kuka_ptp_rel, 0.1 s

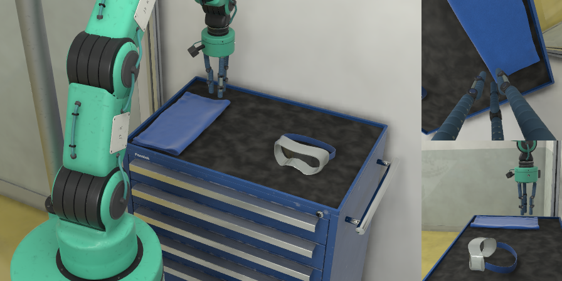R joints -51 22 21 87 0 51 -7, 496 584 1049, 0 1 -100, -85 52 0, 28. Torso joints 154. Camera -38 -1116 2082, 24 79 -57, 96 -29 -1

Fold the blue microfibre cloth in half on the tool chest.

PTP_REL {A1 0.71, A2 -2.13, A3 0.10, A4 1.79, A5 -0.04, A6 0.36, A7 -0.70}
GRIP(68.4)
